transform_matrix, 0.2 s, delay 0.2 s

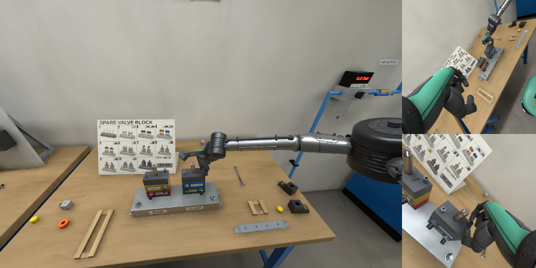R 543 -69 158, -1 -2 -100, 98 20 -2, 10, tips 18 30 107, 18 65 107, 6 43 69, -10 40 61, -21 40 54. L 270 328 446, 0 0 -100, -86 51 0, 12, tips 17 -28 106, 17 -67 108, 6 -44 74, -10 -40 66, -21 -39 59. Base. Camera 115 -11 601, 85 -10 -52, -11 -99 1
right matrix: -0.196 0.981 -0.015 0.543 0.981 0.196 -0.016 -0.069 -0.013 -0.017 -1.000 0.158; gripper: 0.010; thumb: 0.018 0.030 0.107; index: 0.018 0.065 0.107; middle: 0.006 0.043 0.069; ring: -0.010 0.040 0.061; little: -0.021 0.040 0.054
left matrix: -0.506 -0.862 -0.001 0.270 -0.862 0.506 -0.003 0.328 0.003 -0.001 -1.000 0.446; gripper: 0.012; thumb: 0.017 -0.028 0.106; index: 0.017 -0.067 0.108; middle: 0.006 -0.044 0.074; ring: -0.010 -0.040 0.066; little: -0.021 -0.039 0.059
base: 0.000 0.000 0.000

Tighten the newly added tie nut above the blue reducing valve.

right matrix: -0.753 0.658 -0.005 0.545 0.658 0.753 -0.010 -0.067 -0.003 -0.011 -1.000 0.159; gripper: 0.002; thumb: 0.017 0.036 0.106; index: 0.019 0.061 0.107; middle: 0.006 0.043 0.074; ring: -0.010 0.040 0.066; little: -0.021 0.039 0.059
left matrix: -0.506 -0.862 -0.001 0.270 -0.862 0.506 -0.002 0.329 0.002 -0.001 -1.000 0.446; index: 0.017 -0.066 0.108; middle: 0.006 -0.044 0.075; ring: -0.010 -0.040 0.065
